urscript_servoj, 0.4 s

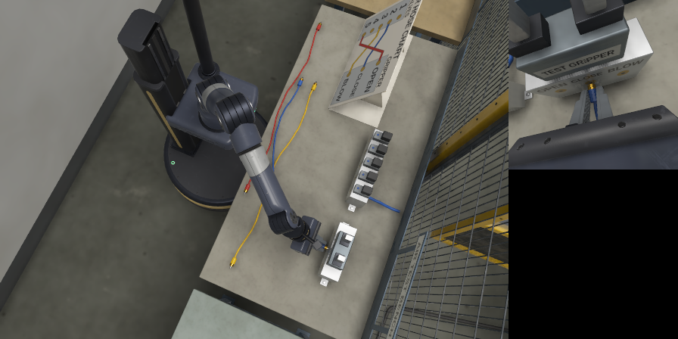R joints 40 43 66 36 46 -60, 609 -336 909, 63 2 -78, 2 -100 -1, 14. Torso joints 379. Base. Camera 502 -540 2292, -14 24 -96, 91 41 -3
servoj([0.6938, 0.7477, 1.1572, 0.6203, 0.8013, -1.0506])
rq_move(224)
set_torso([0.379])
set_base([0.000, 0.000, 0.0000])

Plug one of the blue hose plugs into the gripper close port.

servoj([0.6803, 0.7657, 1.1309, 0.6189, 0.7893, -1.0346])
rq_move(255)
set_base([0.000, 0.000, -0.0001])
